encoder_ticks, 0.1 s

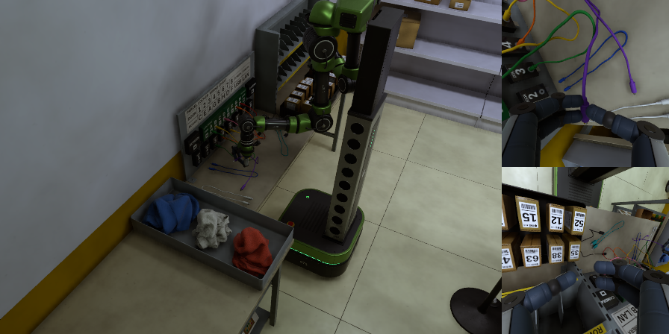R joints 38 -16 142 -1 -108 -137, 301 -322 314, 10 46 -88, -24 87 43, 22, tips 0 -20 129, 12 19 131, -12 19 131. L joints 38 -13 111 -14 -97 -67, 362 406 146, 45 -13 -88, -76 45 -46, 3, tips 0 9 127, 12 -11 130, -12 -10 131. Torso joints 760. Base. Camera -433 1743 1490, 35 -66 -67, -88 -48 1
2483,1863,3666,2035,819,486,22,0,-20,129,12,19,131,-12,19,131,2478,1901,3306,1888,940,1289,3,0,9,127,12,-11,130,-12,-10,131,760,0,0,2048

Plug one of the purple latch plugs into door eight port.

2483,1863,3666,2035,819,486,22,0,-20,130,12,20,131,-12,19,131,2662,1875,3414,2141,920,1093,0,0,0,121,12,-4,125,-12,-1,126,760,0,0,2048
